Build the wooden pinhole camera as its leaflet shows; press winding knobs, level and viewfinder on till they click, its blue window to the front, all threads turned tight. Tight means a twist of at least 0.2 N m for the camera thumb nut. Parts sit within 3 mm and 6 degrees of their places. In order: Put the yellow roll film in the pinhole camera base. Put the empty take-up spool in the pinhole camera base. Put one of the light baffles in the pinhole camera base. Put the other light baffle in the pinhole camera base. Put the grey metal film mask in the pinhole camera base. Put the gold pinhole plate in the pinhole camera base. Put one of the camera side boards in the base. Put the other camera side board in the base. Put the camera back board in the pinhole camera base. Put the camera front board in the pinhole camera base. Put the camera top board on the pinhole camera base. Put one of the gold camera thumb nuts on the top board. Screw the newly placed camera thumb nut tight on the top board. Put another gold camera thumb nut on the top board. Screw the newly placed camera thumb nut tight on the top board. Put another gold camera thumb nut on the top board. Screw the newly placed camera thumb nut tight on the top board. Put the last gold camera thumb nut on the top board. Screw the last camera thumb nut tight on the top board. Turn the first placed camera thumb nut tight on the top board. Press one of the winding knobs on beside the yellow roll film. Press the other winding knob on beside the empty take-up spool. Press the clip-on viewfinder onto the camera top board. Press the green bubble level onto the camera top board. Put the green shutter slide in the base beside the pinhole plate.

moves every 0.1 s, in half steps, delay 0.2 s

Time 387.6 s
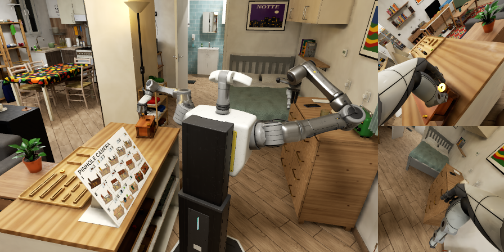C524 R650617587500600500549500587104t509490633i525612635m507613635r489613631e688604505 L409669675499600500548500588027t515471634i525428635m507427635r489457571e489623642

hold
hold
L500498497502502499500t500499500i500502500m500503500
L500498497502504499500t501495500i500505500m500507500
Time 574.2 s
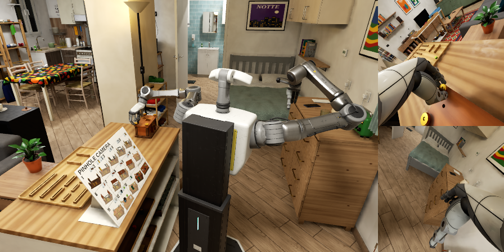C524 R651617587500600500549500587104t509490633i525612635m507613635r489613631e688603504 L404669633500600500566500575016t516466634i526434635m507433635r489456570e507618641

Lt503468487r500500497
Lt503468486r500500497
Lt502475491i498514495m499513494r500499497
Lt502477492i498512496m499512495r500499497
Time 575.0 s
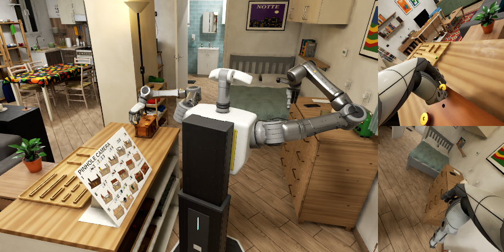C524 R651617587500600500549500587104t509490633i525612635m507613635r489613631e688603504 L403669633500600500566500575016t516466634i525434636m506433635r489455562e507618641

Lt501477492r499498499
Lt501477492
Lt501477492
L499498498500502500500t501477492
L499502498500504500500t501477492
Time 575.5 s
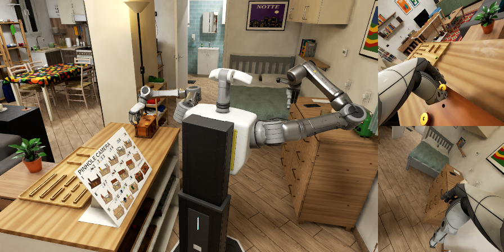C524 R651617587500600500549500587104t509490633i525612635m507613635r489613631e688603504 L403669633500600500566500575016t516466634i525434636m506433635r488453560e507618641

L500502500500512500500t501477492
L500502500500526500500t501477492m500511495
L500502497502536499500t501474490i498514495m500513494
L500502497500540500500t502471488i498516494m500514493e527474496
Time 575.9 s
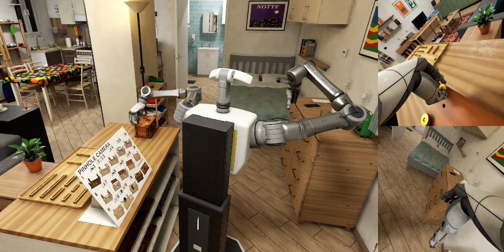C524 R651617587500600500549500587104t509490633i525612635m507613635r489613631e688603504 L403669633500600500571500571016t516466634i525434636m506433635r488453560e507618641

L500502497500540500500t502468486i498517493m499516492
L500502497500538500500t502468486m499515493
L500502497500538500500t502468486
L499500498500538500500t502469487
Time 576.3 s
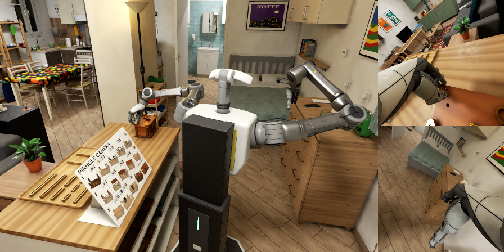C524 R651617587500600500549500587104t509490633i525612635m507613635r489613631e688603504 L404669633500600500587500549015t516465634i526434635m507434635r488453560e511613640

L499500498500540500500t502469487
L500500497502540499500t502469487e493432493
L500500497502540499500t502469487
L500500497500538500500t502469487
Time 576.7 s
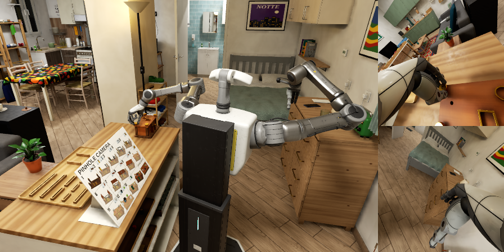C524 R651617587500600500549500587104t509490633i525612635m507613635r489613631e688603504 L404669633500600500597500523015t516465634i527434635m507434635r488453560e512604639

L500500497500538500500t502469487e466412482
L502500499502538499500t502469487i496518494
L500500497502540499500t502469487
L500500497500540500500t502469487i496518493
